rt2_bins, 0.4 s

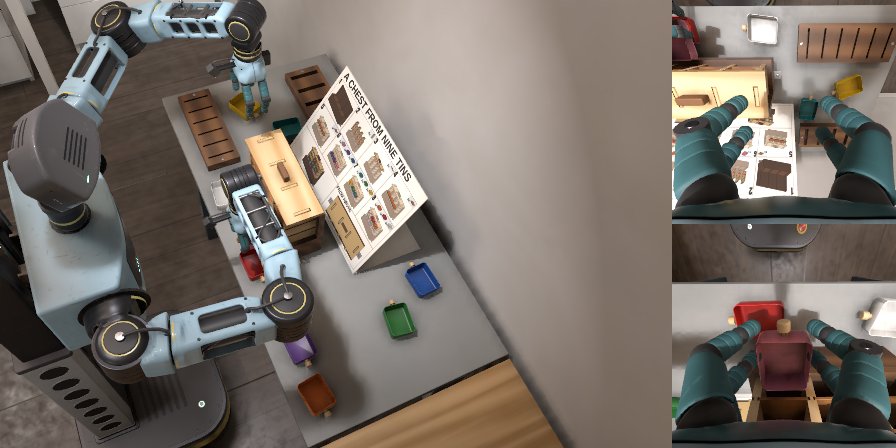R 369 36 99, 1 1 -100, -2 100 1, 45, tips 19 -30 131, 19 31 131, -19 34 131, -19 -34 131. L 473 273 289, 0 0 -100, 0 100 0, 70, tips 19 43 131, 19 -43 131, -19 -43 131, -19 44 131. Base. Camera 180 -645 1352, 27 43 -86, 91 -41 8

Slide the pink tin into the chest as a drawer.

0 143 128 127 127 126 126 152 128 128 128 128 128 128 128 128 128 128 128 128 128 128 128 128 128 128 94 128 128 128 128 128 128 128 128 128 128 128 128 128 128 128
